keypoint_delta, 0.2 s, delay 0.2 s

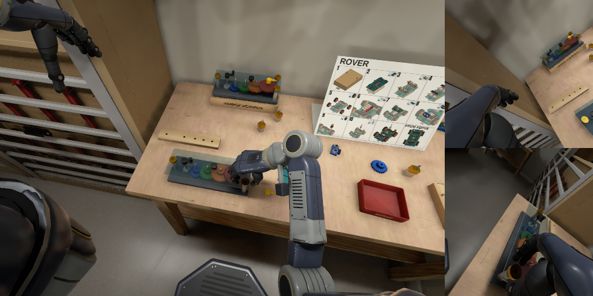R 72 601 291, 1 100 -1, -97 1 25, 34, tips 15 22 125, 23 71 126, 6 71 126, -10 40 65, -21 39 60. L -286 252 370, 0 100 0, -21 0 -98, 96, tips 15 12 123, 21 -106 124, 4 -106 125, -13 -107 122, -28 -104 102. Base. Head 12 55. Camera 685, 0 82 57, 100 0 0

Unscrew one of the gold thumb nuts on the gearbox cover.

R500500498472500472530499533t500500500i500500500m500500500r500501501l500500500 L500500500 B500500500 E500500
